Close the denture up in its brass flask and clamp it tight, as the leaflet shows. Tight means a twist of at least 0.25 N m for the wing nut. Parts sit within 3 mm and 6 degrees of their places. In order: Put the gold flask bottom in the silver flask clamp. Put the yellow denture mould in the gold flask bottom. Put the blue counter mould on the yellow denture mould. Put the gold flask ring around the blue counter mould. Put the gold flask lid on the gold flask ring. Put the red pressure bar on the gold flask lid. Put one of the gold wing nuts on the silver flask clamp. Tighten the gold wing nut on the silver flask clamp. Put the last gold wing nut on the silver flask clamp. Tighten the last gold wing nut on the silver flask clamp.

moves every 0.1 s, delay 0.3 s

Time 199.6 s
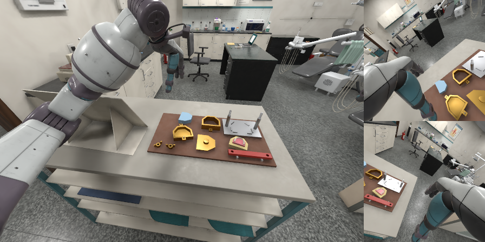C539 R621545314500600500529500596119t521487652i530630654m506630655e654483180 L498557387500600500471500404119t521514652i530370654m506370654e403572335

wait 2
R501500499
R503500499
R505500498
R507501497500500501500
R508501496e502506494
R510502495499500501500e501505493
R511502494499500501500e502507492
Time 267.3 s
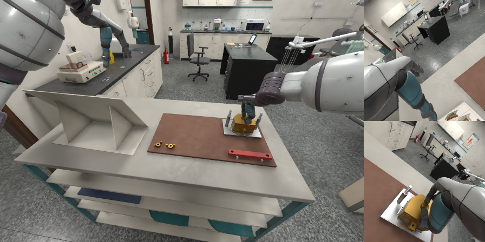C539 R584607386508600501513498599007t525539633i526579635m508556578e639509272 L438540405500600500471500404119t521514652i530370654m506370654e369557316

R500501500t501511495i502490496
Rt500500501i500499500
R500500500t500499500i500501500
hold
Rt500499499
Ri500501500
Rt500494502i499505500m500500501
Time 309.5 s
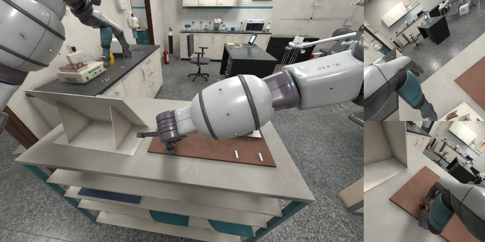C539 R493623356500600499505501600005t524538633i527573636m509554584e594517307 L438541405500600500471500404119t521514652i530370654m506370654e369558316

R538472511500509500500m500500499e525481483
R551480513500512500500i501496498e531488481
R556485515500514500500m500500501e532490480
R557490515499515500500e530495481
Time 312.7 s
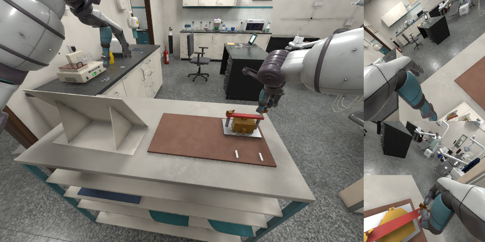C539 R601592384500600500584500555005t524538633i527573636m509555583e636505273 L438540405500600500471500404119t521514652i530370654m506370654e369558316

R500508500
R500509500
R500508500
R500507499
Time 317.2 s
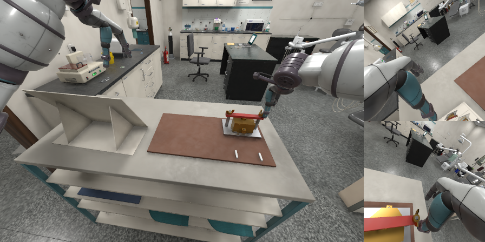C539 R605595389500600500558500582048t517511653i522606655m509554592e642510269 L438540405500600500471500404119t521514652i530370654m506370654e369558316

R502500519500493500500t506502500
R509499517501494500500t505505501
R515501511501494500500t503506501
R517501505501493500500t501508501
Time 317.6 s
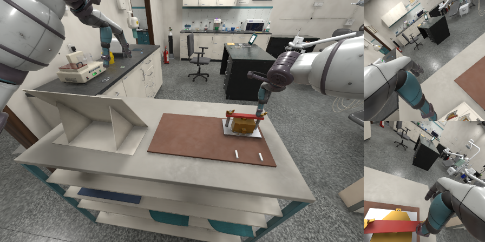C539 R601595397500600499548500588055t520504652i522606655m509554592e639511274 L438540405500600500471500404119t521514652i530370654m506370654e369558316

R516501497500493500500t499507500
R514501490500493501500t497506500
R508500484500492501500t495504500e514501483
R503501481500492500500t494501500e513498482
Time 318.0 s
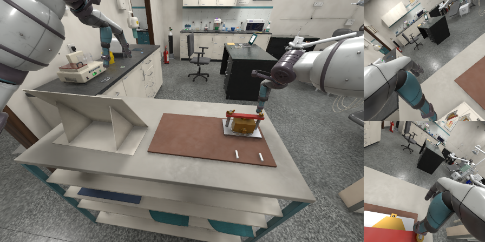C539 R606595401500600500539500592051t526509653i522606655m509554592e641513272 L438540405500600500471500404119t521514652i530370654m506370654e369558316

R494501481500493500500t494497500e510497485
R487502484500493500500t495494500
R481501490500492500500t498493500
R479501495500493500500t501492500
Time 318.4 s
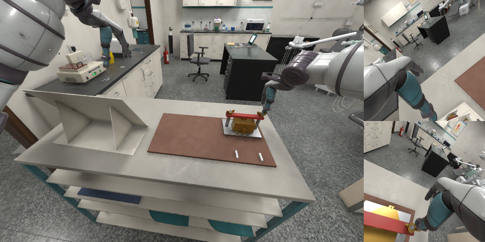C539 R608595395500600500530500596042t523517653i522606655m509554592e646513265 L438540405500600500471500404119t521514652i530370654m506370654e369558316

R484500498500496501500t503493500
Rt505496500
Rt506498500
R500500500500500500500
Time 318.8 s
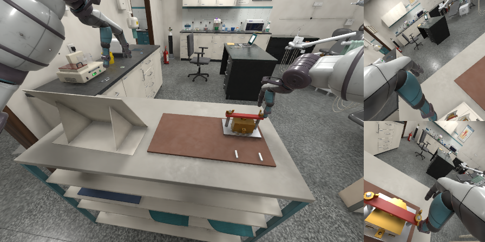C539 R601595391500600500520500598049t516511653i522605655m509554592e646513264 L438540405500600500471500404119t521514652i530370654m506370654e369558316

Rt505501500
hold
R498500501t504502500
R491500505500498500500t503502500
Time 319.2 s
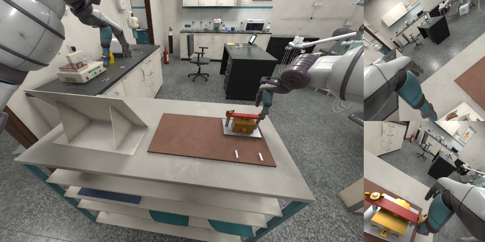C539 R601595391500600500519500598052t520507653i522606655m509554592e646513264 L438540405500600500471500404119t521514652i530370654m506370654e369558316

R485500511500495500500t503503500
R487500516500494500500e490501514
R493500519500493500500t503504501e490500513
R501500518500493500500t502504501
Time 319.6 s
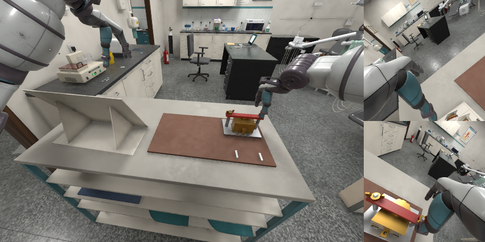C539 R598595393500600500516500599051t521508653i522605655m509554592e645514267 L438540405500600500471500404119t521514652i530370654m506370654e369558316

R508501515500493500500t500505501
R513500510500493500500
R516500504501493500500t497505500
R516500496501493501500
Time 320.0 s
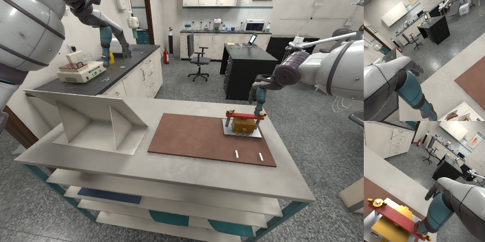C539 R597595399500600499506501600051t525508654i522606655m509554592e642515271 L438540405500600500471500404119t521514652i530370654m506370654e369558316

R514500490500493501500t495502499
R509501485500493500500t495499499
R503502481500492500500t494496499e512501483
R495501480500492500500t495494500
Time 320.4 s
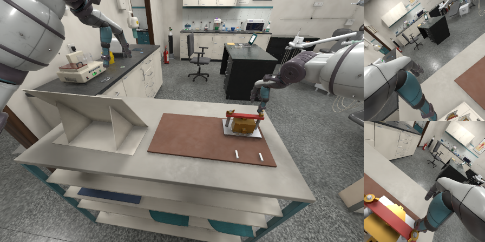C539 R602595400500600500496500600044t525515654i522606655m509554592e645518268 L438540405500600500471500404119t521514652i530370654m506370654e369558316

R487500482500493500500t498491500
R481500488500493500500t501491500
R478502495499493500500t504492500
R478502502499493501500t506495500
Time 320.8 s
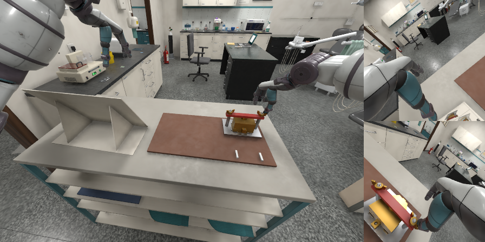C539 R602594393500600500485500599043t517516653i522605655m509554592e649518263 L438540405500600500471500404119t521514652i530370654m506370654e369557316

R480500509500493501500e492501512
R486500513500493500500t506502501
R491500516500493500500t505504501
R500502516500493500500t503506501
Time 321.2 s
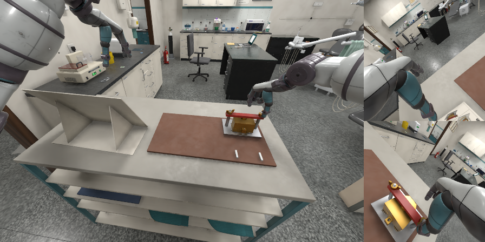C539 R594595392500600500474500597055t518505652i522606655m509554592e647519266 L438540405500600500471500404119t521514652i530370654m506370654e369557316

R508501515500493500500t501508501
R514501509500493500500t499508500
R516500504500493501500t496507500
R516500496501493500500t495505500
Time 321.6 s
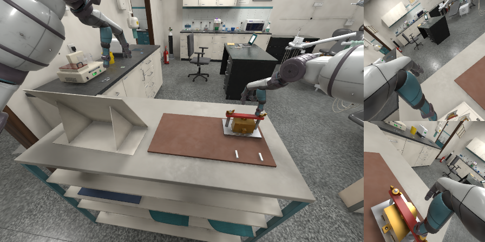C539 R591595399500600500464500593054t526505653i522606655m509554592e644524271 L438540405500600500471500404119t521514652i530370654m506370654e369558316

R515501489501492500500t493502500
R511501483500492500500t493498500
R505502480499493500500t494494499e510503487
R496500479500493500500t498492499e509498487
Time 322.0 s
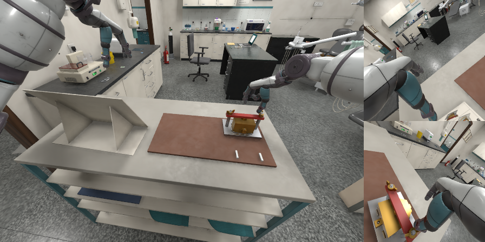C539 R597595399500600500455500589042t526517654i522606655m509554592e646528269 L438540405500600500471500404119t521514652i530370654m506370654e369558316

R489499481500493500500t501491500
R482499486500493501500t504492500
R478501492499493501500t506495500
R478501501499493500500t507497500
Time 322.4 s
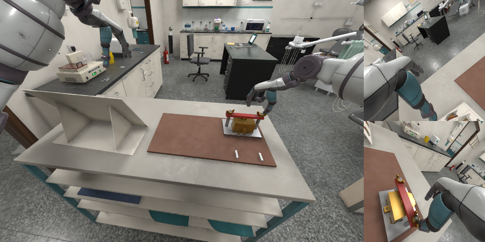C539 R597595391500600501445500584046t516514652i522605655m509554592e649528264 L438540405500600500471500404119t521514652i530370654m506370654e369558316

R480500508499493500500t507501501
R486500513500493500500t506503501
R493501516500493500500t503505501e487504518
R501501516500493500500t501507501
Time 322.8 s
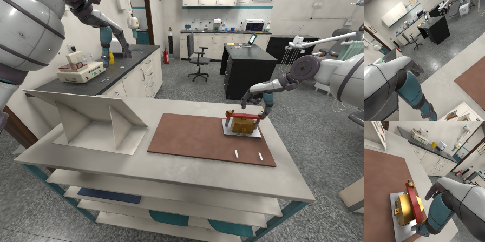C539 R589595390500600500436500577055t520505652i522605655m509554592e647530268 L438540405500600500471500404119t521514652i530370654m506370654e369558317

R507500515500494500500t499507501
R507500509500496500500t497507500
R504501504
Rt495503499
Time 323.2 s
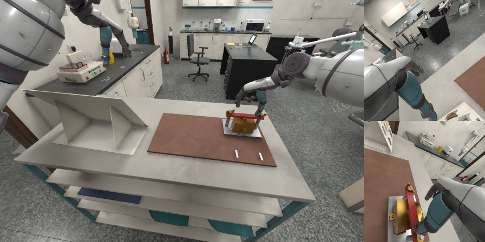C539 R587595396500600500429500570052t527507654i522606655m509554592e643532274 L438540405500600500471500404119t521514652i530370654m506370654e369558316

Rt495500500
Rt495499500
Rt496498500
Rt496498500
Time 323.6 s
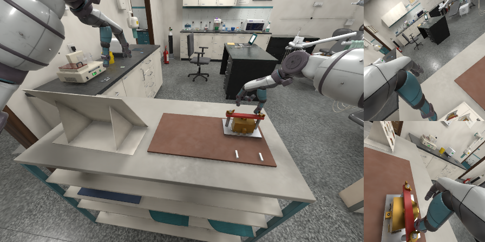C539 R588595397500600500427500569045t525514653i522606655m509554592e642533275 L438540405500600500471500404119t521514652i530370654m506370654e369558316

Rt496497499
Rt496497499
Rt497496499
hold
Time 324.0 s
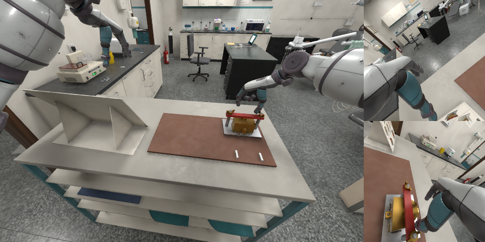C539 R588595397500600500427500569046t523513654i522606655m509554592e642533275 L438540405500600500471500404119t521514652i530370654m506370654e369558316

R501499500t498498500i500499500
R500492499t499502496i500496495
R500484497500499500500t501507488i501492489
R508484491500496500500t502511482i502491485
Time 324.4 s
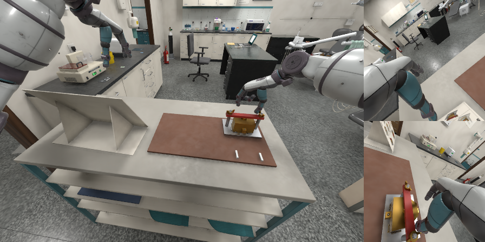C539 R588595397500600500427500569047t523512653i522605655m509554592e642533275 L438540405500600500471500404119t521514652i530370654m506370654e369558316

R519490482500494500500t502509485i503492486e512499485
R527499476500493500500t501508492i502492492e516501480
R529505475500492500500t500506497i500498498e516505479
R522512481499494501500t500506498i499499501m500500499
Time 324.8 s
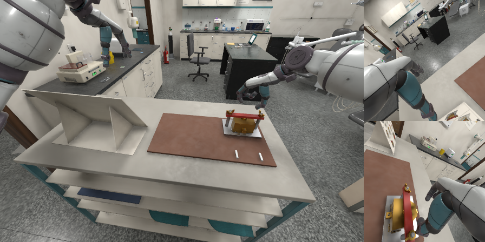C539 R590590394500600500425500566032t524522638i523595641m509554592e645532271 L438540405500600500471500404119t521514652i530370654m506370654e369558316

R511516490499497501500t499496501i500498499m500500501
R503518497t500497500i500498498
R500517500t500501500
R500511500t500505500i500497500
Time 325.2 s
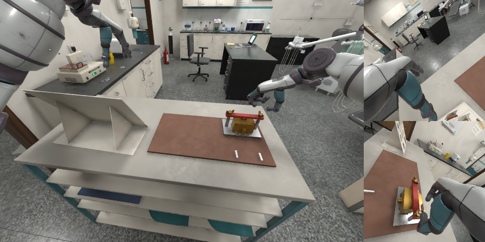C539 R600593386500600501419499559022t524529633i524590637m509554592e650535265 L438540405500600500471500404119t521514652i530370654m506370654e369558317

Rt501503499i501496499m500500499
Rt501510497i502488496m500500497
Rt500500499i500499500m500501500
Rt500501500i500499501m500501500
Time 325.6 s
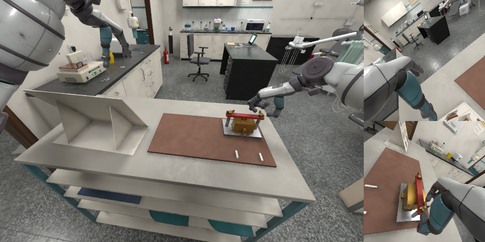C539 R601599385500600500419500558020t524530633i525587635m509554593e650538264 L438540405500600500471500404119t521514652i530370654m506370654e369558316

Rt499495502i499502503m500500502
R499502500t500501501i500496501
Rt500504501
R500501500500501500500i501495500
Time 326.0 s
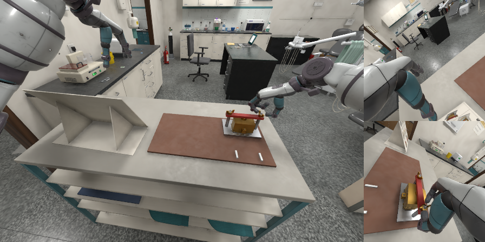C539 R601599385500600500419500559016t524532632i526582634m509555592e650538264 L438540405500600500471500404119t521514652i530370654m506370654e369558316

R500500500t500504500i501495500
R500501500500502500500t500503500i501495500
R500501500500512500500t500503500i500495500e505489491
R501500499500526499500t500503500i499500500
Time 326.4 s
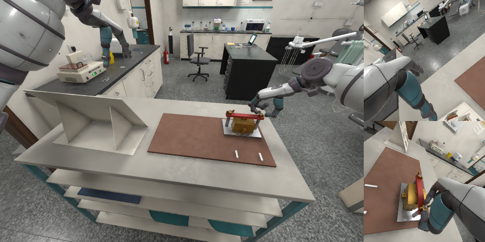C539 R600599385500600500419500559010t524535634i526578635m509554593e650538264 L438540405500600500471500404119t521514652i530370654m506370654e369558316

R502499498500532500500t500501499i500497499m500500499
R501499499501532500500t501503498i501495498m500500497e505472487
R501500499501531500500t501504498i501492497m500500496e501467491 Le500500500
R501499499501530500500t502506498m500500496
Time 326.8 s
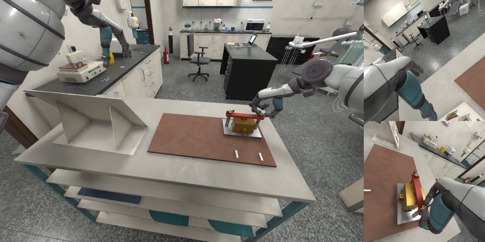C539 R601599385500600499436501577006t524538634i526575636m509554593e653532259 L438540405500600500471500404119t521514652i530370654m506370654e369558316

R501500498500529500500i501492497m500500497
R501500498500531499500t503507497m500500498e499495500
R501500498500533499500t504508497i502491496m500500498e499506504
R501500498501536500500t504509497i502490496
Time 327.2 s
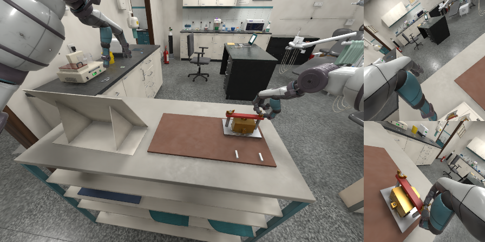C539 R601599385499600499476500597006t522538633i527574636m509554589e653520257 L438540405500600500471500404119t521514652i530370654m506370654e369558316

R500500498501538499500t504506498i501493497e490494514
R500500498500539499500t505504498i500494497m500500501
R501500498499539499500e481491525
R501500497499539499500t508505498i500493497
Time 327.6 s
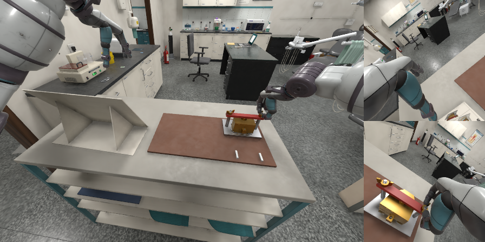C539 R601599384499600500524500597006t519538634i528574636m509554586e650521261 L438540405500600500471500404119t521514652i530370654m506370654e369558316

R501500496500540499500e476493529
R501500496500541499500t511507498i501492497e473497532
R500500496499541499500e471500533
R500500496498533499500t513507498i500492496m500500499e477501525
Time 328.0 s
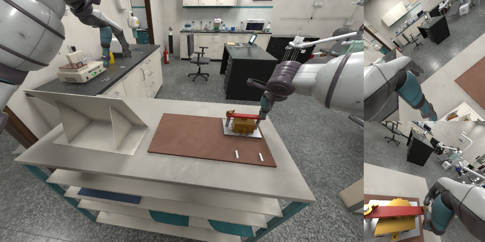C539 R600600384499600500571501571006t513538633i528574636m509554587e643518271 L438541405500600500471500404119t521514652i530370654m506370654e369558316

R499500496499518498500t514508498i499491496
R500500496499508499500
R500500495t516509498i500490496m500500499
hold
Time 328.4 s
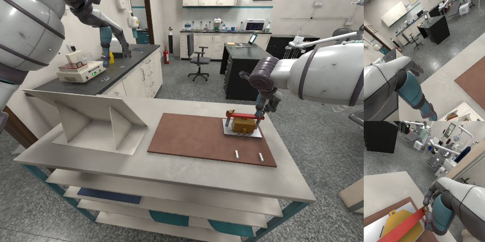C539 R600599384499600501595501532004t509538632i529572636m509554587e635518279 L438540405500600500471500404119t521514652i530370654m506370654e369557316

R500500495499501499500t515509498i500492496
R500500496499492499500t514503499i499500498m500500503
R500500496500485500500t512496501i498509499m500500506
R501500496500483500500t512493501i498513500m500500506e513498485
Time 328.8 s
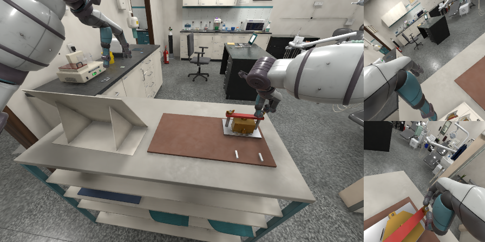C539 R600599384499600500595500532004t509538633i529572636m509554586e635518279 L438541405500600500471500404119t521514652i530370654m506370654e369558316

R502499498500482500500t512491502i498513500e512496485
R502498499500482500500t512492501i497513501
R502498500500481500500t510496500i497509501
R502499501500480500500t507498499i497502500
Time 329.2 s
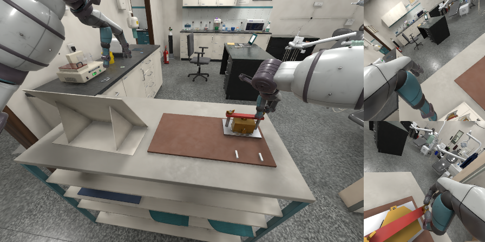C539 R600600384500600500584500555012t516534633i528579634m509554592e640517274 L438540405500600500471500404119t521514652i530370654m506370654e369558316

R501494500501484501500t503500499i499497500
R501484498501492501500t501501500e507493488
R505473490t498502500e508487484
R512467478t496503500i500499500e513485475
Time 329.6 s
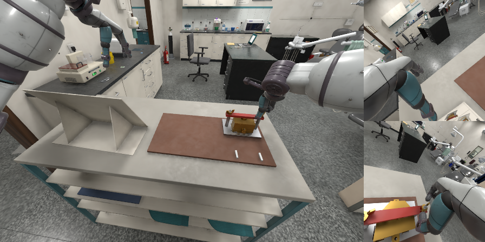C539 R601599384501600499564500577024t529528633i525589635m509554592e646518267 L438540405500600500471500404119t521514652i530370654m506370654e369558316

R519465468t496502500i500499500
R523467462
R522474464
R517482473
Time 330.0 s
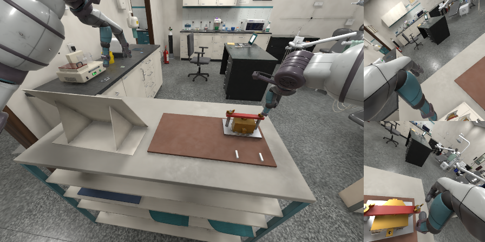C539 R605588377500600501561499579020t526530633i525586635m509554592e651513257 L438540405500600500471500404119t521514652i530370654m506370654e369558316

R509491484
Re502496493
R500500500
hold
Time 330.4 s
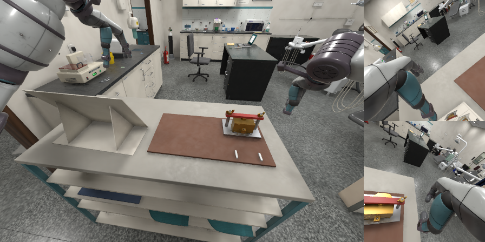C539 R612578364500600501561499579019t525531633i525585635m509554592e657512244 L438540405500600500471500404119t521514652i530370654m506370654e369558317

hold
hold
hold
R501500499
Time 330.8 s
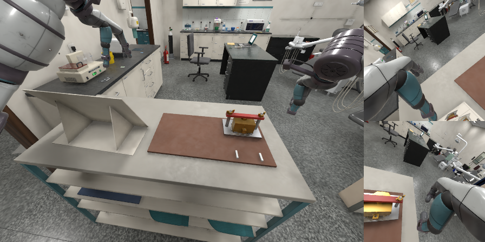C539 R613577363500600500561500579019t525531633i525585635m509554592e657511243 L438540405500600500471500404119t521514652i530370654m506370654e369558316

hold
hold
hold
hold
